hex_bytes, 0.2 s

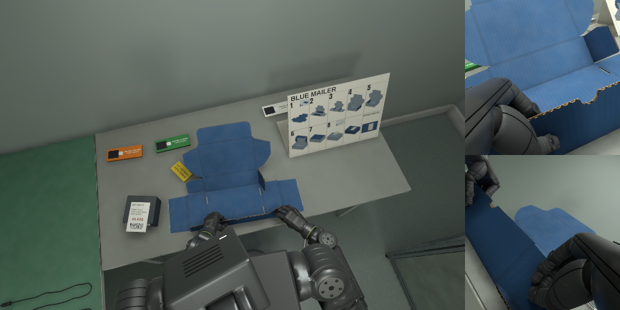R 149 1100 220, -46 78 41, -58 -62 52, 4, tips 13 31 104, 17 47 105, 4 48 105, -10 47 102, -23 50 92. L -66 1105 201, 46 88 14, 16 7 -98, 0, tips 13 -26 103, 17 -35 103, 4 -35 102, -10 -39 102, -23 -40 91. Base. Camera 1947, -3 92 40, 100 3 0

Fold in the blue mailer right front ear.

7A48A88867FF96762BFFF8007E080980081780080080C7FD8008008008008008008047FE803800800800FFF800800800800800800800800800800800800800800800800800800
